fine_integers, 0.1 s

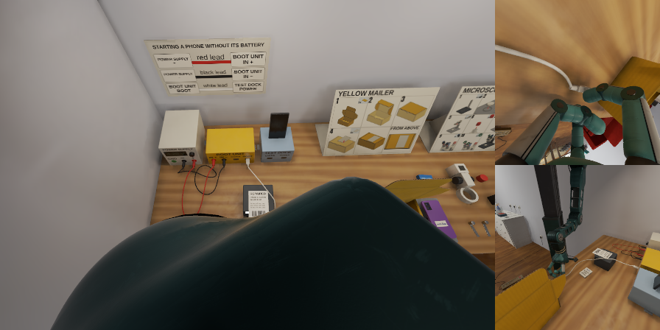R -61 -380 12, -17 -55 -82, -46 -69 56, 27, tips 0 29 105, 16 9 135, -16 9 137. Base. Head -42 62. Camera 78 -42 848, 35 -31 -88, -67 -74 0
-6071,-38030,1220,24388,-6772,-177,2747,0,2913,10525,1563,902,13485,-1640,947,13655,0,0,0,-7315,10809

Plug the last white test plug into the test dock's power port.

-5745,-38037,615,24300,-6942,415,2879,0,2913,10325,1653,981,13666,-1651,980,13670,3,0,-1,-7290,10807
